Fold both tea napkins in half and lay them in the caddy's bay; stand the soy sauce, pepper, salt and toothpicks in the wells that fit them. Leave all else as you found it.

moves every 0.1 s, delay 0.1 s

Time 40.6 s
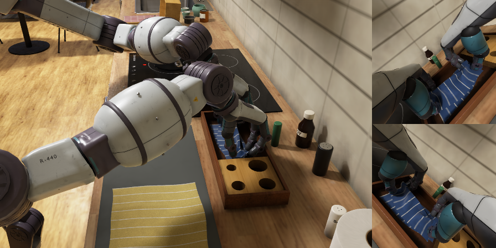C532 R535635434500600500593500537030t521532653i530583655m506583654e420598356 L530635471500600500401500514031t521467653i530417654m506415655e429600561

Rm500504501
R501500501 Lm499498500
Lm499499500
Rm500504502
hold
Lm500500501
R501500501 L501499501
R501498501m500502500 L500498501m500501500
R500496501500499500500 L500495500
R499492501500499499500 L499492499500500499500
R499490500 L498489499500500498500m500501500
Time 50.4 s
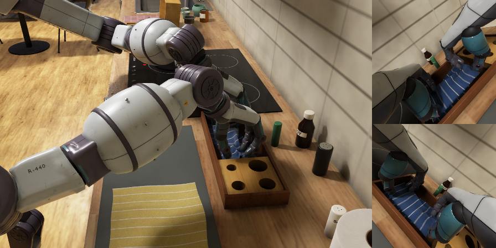C532 R531635432503600501593497538034t521531653i530585655m506585654e417600351 L527634469503600500401503514040t521473653i530412655m506412654e428601562

hold
hold
R499497500 L499497500
R500492500 L499492500
R500485500 L499486500
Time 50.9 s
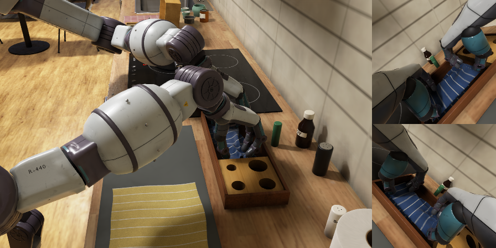C532 R531635433503600501593497538039t521528653i530588655m506588654e417600351 L527635469503600500401503514040t521473653i530412655m506412654e427601562

R499482500 L498482500
R497479498 L496479498
R494478496 L493478496
R489481492500500501500 L488482493500500501500
R484485489 L485485490500500502500
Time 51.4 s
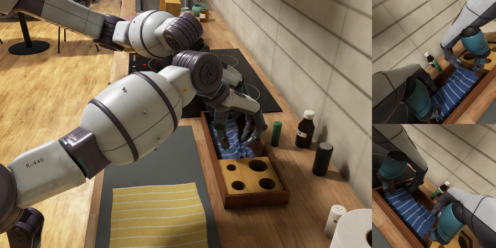C532 R530625432503600501593497538039t521528653i530588655m506588654e418597350 L525625469504600499401504514040t521473653i530412655m506412654e429599563

R481487486500500502500 L483487488
R481488486 L482487487500500502500
R483488486499500502500 L483489489
R485490489 L485491491501500502500
R490493492 L489494494
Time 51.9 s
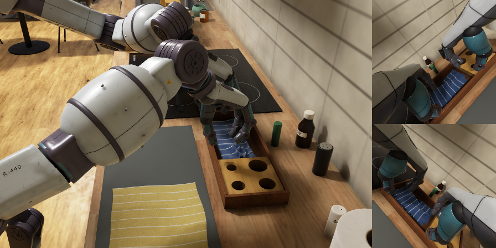C532 R520618425501600501593499538039t521528653i530588655m506588654e414597341 L516618463501600499401501514040t521473653i530412655m506412654e431598561

R494497496 L493496495
R497499498
R499499499500500501500 L499499499
R500500500
hold
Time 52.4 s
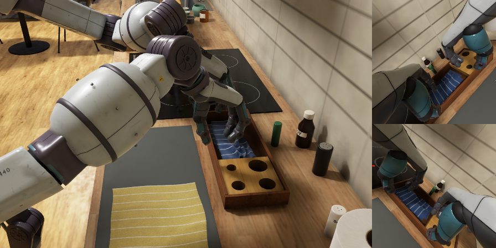C532 R517616423500600500593500538039t521528653i530588655m506588654e412596339 L513616461500600500401500514040t521473653i530412655m506412654e432598560

Le501495503
Le504486508
Le507478512
Re501497498 Le507475513
Le507474513
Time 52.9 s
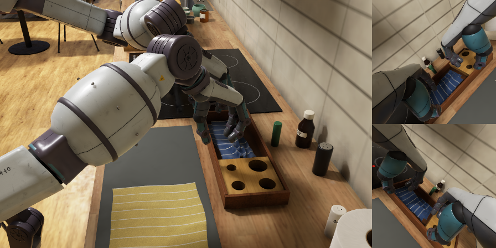C532 R517616423500600500593500538039t521528653i530588655m506588654e412596339 L513616461500600500401500514040t521473653i530412655m506412654e433593562

Le507473512
Le505479509
hold
hold
hold
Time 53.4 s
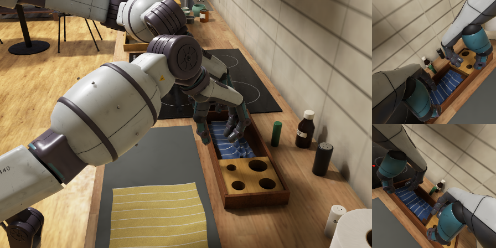C532 R517616423500600500593500538039t521528653i530588655m506588654e413595338 L513616461500600500401500514040t521473653i530412655m506412654e436582567

hold
hold
R499500497t500496500i500503500m500504500 L499500497t500504500i500496500m500496500
R497500495t500493500i500507500m500507500 L497501494t500507500i500492500m500492500
R495501491t500490500i500510500m500510500 L495501490t500510500i500489500m500489500
R494501488t500489500i500511500m500511500 L493501487t500511500i500489500m500489500
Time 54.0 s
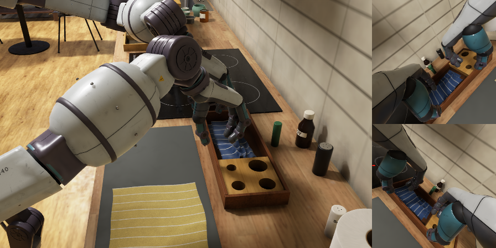C532 R517616422500600500593500538045t521525653i530591655m506591654e412595337 L512616460500600500401500514047t521476653i530408655m506408654e436583566

R492501484t500488500i500511500m500511500 L491501484t500512500i500489500m500489500
R489501481t500488500i500511500m500511500 L489502481t500512500i500489500m500489500
R487502478t500489500i500510500m500510500 L487502478t500510500i500491500m500491500e508505486
R486503476 L485503474e509506483
R486503474 L485501472e509507480
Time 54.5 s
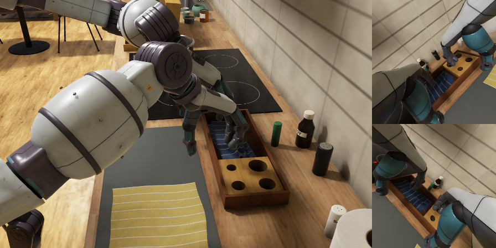C532 R512617414500600500593500538079t521508653i530608655m506608654e406596330 L507617451500600500401500514081t521493653i530391655m506391654e439586561

R485502472 L484502470e509508477
R483503471 L484502471
R483504471 L484503471
R483503471 L483502471
R483503471 L483502470
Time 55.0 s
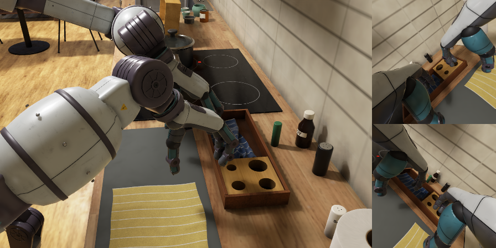C532 R504618399500600500593500538086t521505653i530611655m506611654e395597319 L499618436500600500401500514086t521495653i530389655m506389654e444590549

R483503471 L483503470e508507474
R484502471 L483503470e508506474
R484502471 L483504470e507507473
R484503472 L484504470e505508472
R484506472 L484505471e504508472
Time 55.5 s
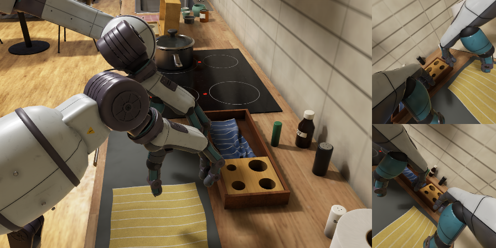C532 R495620384500600500593500538086t521505653i530611655m506611654e382596308 L490620420500600500401500514086t521495653i530389655m506389654e448594535

R484509473 L484507472e503508474
R485515473 L485512474e501510476
R487516475 L486515476e499511479
R489517478 L488517480e498510482
R490517483 L490517484
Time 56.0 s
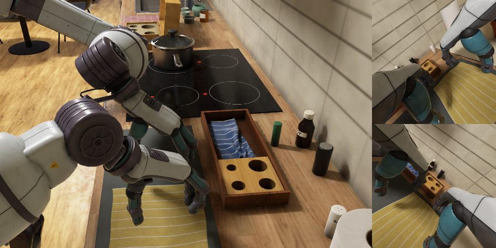C532 R487625370500600500593500538086t521505653i530611655m506611654e369594300 L482625406500600500401500514086t521495653i530389655m506389654e449599522

R493517489 L493517489
R496517494 L495517493
R498515498 L497516496
R499513499 L499513498
R499509499 L500509499
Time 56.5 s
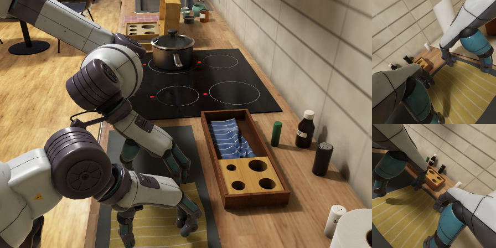C532 R484634364500600500593500538086t521505653i530611655m506611654e362595298 L479633401500600500401500514086t521495653i530389655m506389654e447604517

R499506500 L500506499
R500503500 L500503500
L500501500
hold
hold
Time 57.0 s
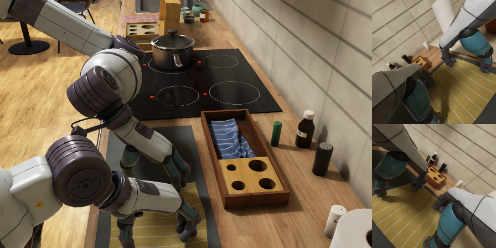C532 R484637364500600500593500538086t521505653i530611655m506611654e361596298 L479636400500600500401500514086t521495653i530389655m506389654e446605518

L500501500
R500502500 L500502500
R500503500 L500503500
R500503500 L500503500
R500503500 L500503500
R500503500 L500502500
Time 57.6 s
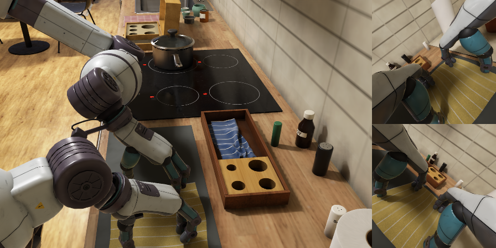C532 R484637364500600500593500538086t521505653i530611655m506611654e361596298 L479637400500600500401500514086t521495653i530389655m506389654e445605518

R500503500 L500503500
R499503500 L500503500
L500504500
R500503500
Rt501500500
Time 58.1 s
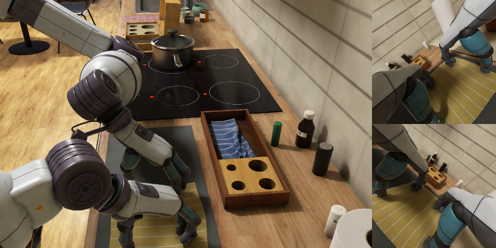C532 R484638364500600500593499538086t521505653i530611655m505611654e361597298 L479638400501600500401501514086t521495653i530389655m506389654e445606518

Rm501500501 L500503500
hold
Lt501500500
Lm501499501
Rt500504500i500497500m500496500 Lt501495500i500503500m500504501
Rt500506500i500494500m500493500 Lt500493501i500507500m500507501
Ri500491500m500490500 Lt500494500i500510500m500510500
Rt501506500i500496500m500495500 L500502500t500494500i500505500m500501500
Rt501506500i500495500m500495500 Lt500496500i500504500m500499500
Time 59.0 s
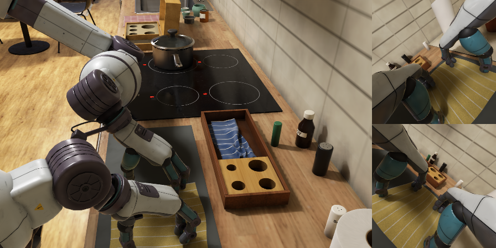C532 R484638364501600500593499538080t521507653i530606655m506608654e361597298 L479638400501600500401501514079t521492653i530395655m506391655e445606518

Rm500495500 L500503500t500495500
Rt500506500 Lt500495500
Rt500506500m500495500
R500503499t500502500i500499500m500499500 Lt501488500i500508500m500505500
Rt501514500i500491500m500495500 Lt501475497i500517498m500510499
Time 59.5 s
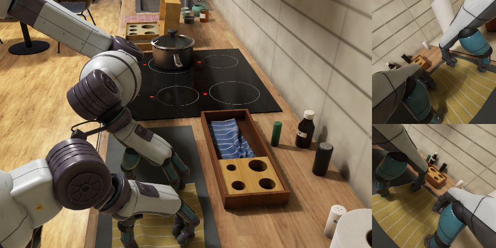C532 R484638365501600500593499538072t521511653i530602655m506605654e361597298 L479638400500600500401500514073t521488653i530398655m506391654e445606518

Rt502526497i500483498m500491499 Lt502464493i500524496m500514498
Rt502533495i500479497m500488498 Lt502469493i500521496m500514498
Rt503534492i500478495m500486497 Lt502476494i499519496m500514499
Rt502524494i500480496m500486498 Lt501488497i500512498m500513499
Rt501513497m500488499 L499502500t500497501i500506500m500510500
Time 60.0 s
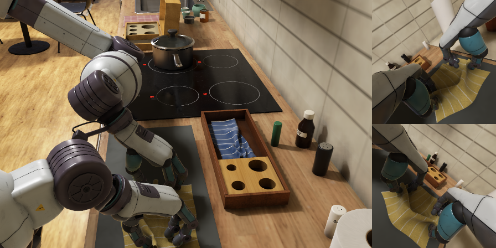C532 R484639364500600500593500538024t523543649i530582652m506593653e361597298 L479639400500600500401500514015t524451647i530424651m506407652e445606518

R499501500t499501501i500495500m500492500 Lt499504503i500501501
Rt499494503i500500501m500496501 L499502500t499508504i500499502m500503501
R500502500t498491504i500502502 Lt499509504i500498502m500503501
R500504500t499491504m500499502 L499503500t498518504i500487503m500501502
Rt499492503i500503502 Lt499518503i500482502m500497502
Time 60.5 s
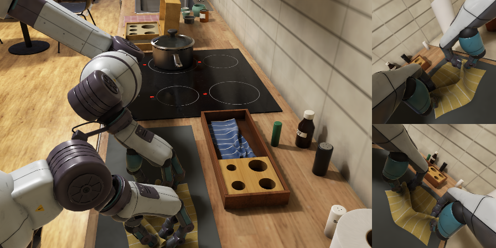C532 R484639364500600500593500538008t523548649i530572651m506581652e361597298 L479638400500600500401500514012t523454650i530428652m506415653e445606518

R500500500t499495502m500499501 L500501500500500500500t499520502i500479502m500494502
Rm500499501 Lt499517501i500483501m500493501
Rt500498501i500500501m500498500 Lt499515501i500487500m500493501
R501502499500500500500 Lt500511501
Rt500500501i500499500m500498500 L501502500t500507501i500496501
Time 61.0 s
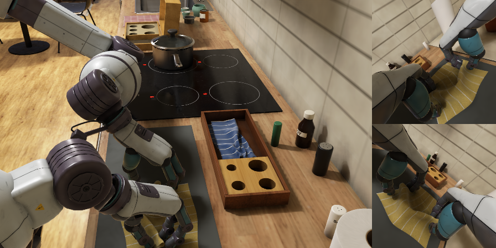C532 R484638364500600500593500538014t522543651i530574653m506580654e361597298 L479638400501600500401501514047t521476653i530406654m506410655e445606518

R500502499t500499500 Lt500504501i500500501
Ri500501500 Lt500502500i501502500
Rt499497501 Lt501500500i501503500
Lt500499500i500504500m499500500
Rt499497501i500502501 Lt500498500i500505500
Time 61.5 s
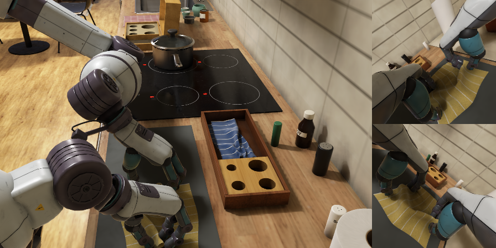C532 R484638364500600500593500538013t522543652i530574653m506578654e361597298 L479638400501600500401501514053t521480653i530405655m506408655e445606518

Rt500502500i500498500m500499500 L501501500t500497500m500501500
R501503500t501510497i500492498m500496499 L501500500t501496500i500503500m500501500
R501504500t501518494i500487496m500493498 L502500500t501495500m500502500
Rt501518494i499488496m500493498 Lt501495500
Lt500497500
